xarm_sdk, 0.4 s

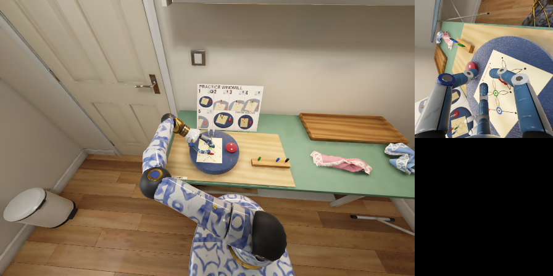R 462 136 925, -21 -79 -58, 18 55 -82, 25, tips 0 -21 147, 18 10 146, -18 10 147. Base. Head 0 50. Camera 17 151 1540, 64 0 -77, 0 -100 0
arm.set_servo_cartesian([462.0, 135.8, 924.9, -125.1, 1.7, 164.2])
arm.set_gripper_position(150)
arm.move_thumb(0.0, -20.5, 146.8)
arm.move_index(17.9, 9.7, 146.3)
arm.move_middle(-18.1, 10.1, 146.8)
base.move(0.0, 0.0, 0.0)
head.move(-0.1, 50.3)

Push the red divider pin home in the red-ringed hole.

arm.set_servo_cartesian([462.1, 134.8, 911.8, -122.3, 0.2, 167.2])
arm.move_thumb(0.0, -20.8, 146.6)
arm.move_index(18.0, 9.7, 146.2)
arm.move_middle(-18.1, 9.9, 146.2)
base.move(0.1, 0.0, 0.0)
head.move(-0.2, 50.3)
